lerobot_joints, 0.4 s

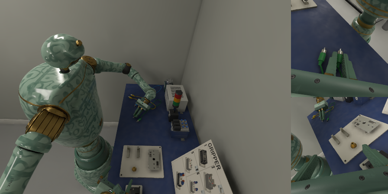R joints -34 61 26 115 -80 76 -86, 319 -322 127, 24 83 -50, 88 -40 -24, 110. L joints 68 41 -94 80 -80 91 -136, 371 145 28, -56 -56 -61, -71 70 0, 13. Torso joints 377. Base. Camera 418 -552 835, 2 75 -66, 100 0 3
{"right_j1.pos": -34.5, "right_j2.pos": 60.5, "right_j3.pos": 26.1, "right_j4.pos": 115.1, "right_j5.pos": -79.8, "right_j6.pos": 76.2, "right_j7.pos": -86.4, "right_grip.pos": 100, "left_j1.pos": 68.5, "left_j2.pos": 40.6, "left_j3.pos": -93.9, "left_j4.pos": 80.1, "left_j5.pos": -79.7, "left_j6.pos": 90.7, "left_j7.pos": -136.2, "left_grip.pos": 12, "t1.pos": 377.2, "forward.pos": 0.0, "left.pos": 0.0, "turn_left.pos": 0.0}

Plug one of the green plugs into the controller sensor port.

{"right_j1.pos": -34.5, "right_j2.pos": 60.5, "right_j3.pos": 26.0, "right_j4.pos": 115.1, "right_j5.pos": -79.8, "right_j6.pos": 76.1, "right_j7.pos": -86.4, "right_grip.pos": 100, "left_j1.pos": 67.6, "left_j2.pos": 49.0, "left_j3.pos": -88.7, "left_j4.pos": 88.3, "left_j5.pos": -75.5, "left_j6.pos": 84.6, "left_j7.pos": -126.3, "left_grip.pos": 0, "t1.pos": 377.3, "forward.pos": -0.1, "left.pos": 0.1, "turn_left.pos": 0.0}
